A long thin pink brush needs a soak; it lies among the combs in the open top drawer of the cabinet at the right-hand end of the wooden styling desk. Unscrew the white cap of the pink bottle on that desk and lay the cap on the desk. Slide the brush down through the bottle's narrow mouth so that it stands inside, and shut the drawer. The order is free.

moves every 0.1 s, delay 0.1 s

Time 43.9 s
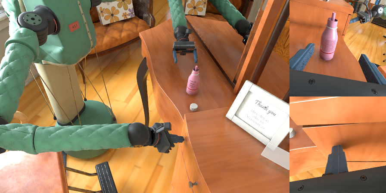C545 R539694386583550525529500404000e365660372 L556680496502519402400498497095e537643673

R493496499
R486492497501500500516
R478487494
R470482490500500500540 L497498499
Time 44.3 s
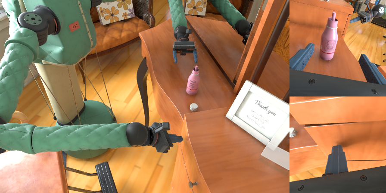C545 R535692386583550525529501404011e360658371 L556680496502519402400498497095e537643673

R467479490500500500531
R466479490500500500522
R467480491
R472482492
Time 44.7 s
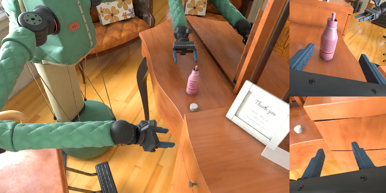C545 R522684381583550525528500404060e346653372 L556680496502519402400498497095e537643673

R479486494
R487492496
hold
R498498500
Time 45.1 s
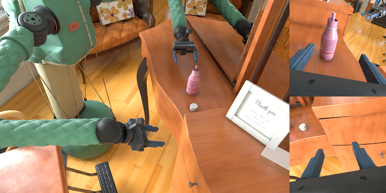C545 R514679379583550525528500404060e340650372 L556680496502519402400498497095e537643673

hold
hold
hold
hold
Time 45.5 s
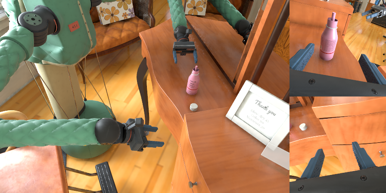C545 R514679379583550525528500404060e340650372 L556680496502519402400498497095e537643673

R499499500
hold
hold
hold
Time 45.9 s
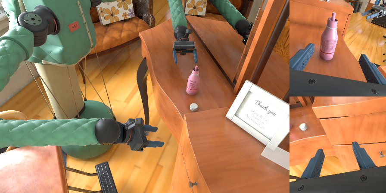C545 R514679379583550525529500404060e340650372 L556680496502519402400498497095e537643673

hold
hold
hold
hold
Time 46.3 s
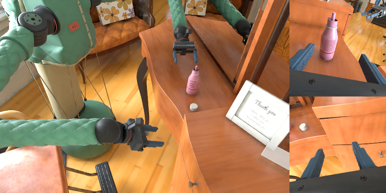C545 R514679379583550525529500404060e340650372 L556680496502519402400498497095e537643673

hold
hold
hold
hold
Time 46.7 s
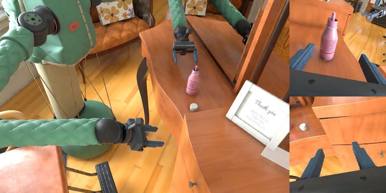C545 R514679379583550525529500404060e340650372 L556680496502519402400498497095e537643673

done
